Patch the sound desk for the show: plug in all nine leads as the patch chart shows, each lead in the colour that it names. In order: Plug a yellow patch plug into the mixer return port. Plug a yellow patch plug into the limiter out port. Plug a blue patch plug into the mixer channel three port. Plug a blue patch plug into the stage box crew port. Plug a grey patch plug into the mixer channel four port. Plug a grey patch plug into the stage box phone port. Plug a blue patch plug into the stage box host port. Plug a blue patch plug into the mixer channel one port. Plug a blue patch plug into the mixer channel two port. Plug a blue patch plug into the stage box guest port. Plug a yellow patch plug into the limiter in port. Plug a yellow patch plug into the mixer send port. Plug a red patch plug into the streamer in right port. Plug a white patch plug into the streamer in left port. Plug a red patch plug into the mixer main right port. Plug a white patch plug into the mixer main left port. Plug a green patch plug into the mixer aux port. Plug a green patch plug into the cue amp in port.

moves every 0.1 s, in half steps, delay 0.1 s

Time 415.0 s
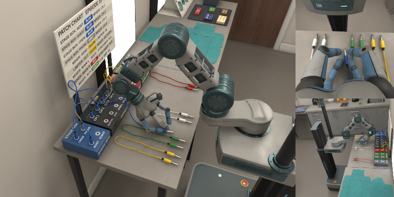C543 R522717440568571479431550448030t500476658i524500657m500525657r476500657e524617446

R494504495500486500500
R495504496500484500500
R498504495500488500500
R501504498
R500506500
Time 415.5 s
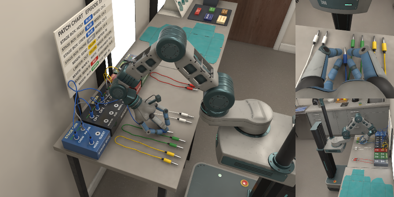C543 R521719439569571486437550441028t500477658i523500657m500524657r477500657e522618443

R499506502
R500506500
R500506500
R502504501
R500500500
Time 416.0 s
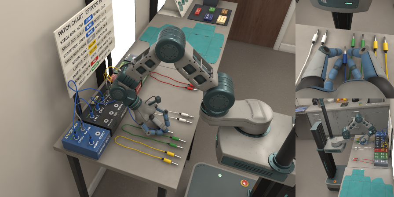C543 R521720439569570486437550441027t500477658i523500657m500523657r477500657e522619443

Rm500501501r499500501
hold
Rr499500500
hold
Rm500502501
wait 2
R500502500t500504500i497500500m500498501r503500500
R500504500t500505500i495500500m500495500r504500500
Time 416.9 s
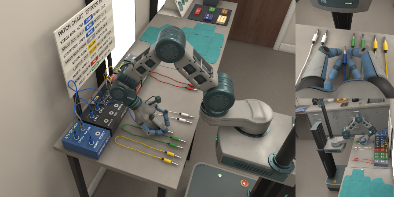C543 R521720439569571485437550441027t500477658i523500657m500523657r477500657e522619443

R502504501t500505500m500495500r504500500
R502504501t500505500i495500500m500501500r499500500
Rt500505500i495500500m500501500
Rt500505500i495500500
Rt500505500i495500500
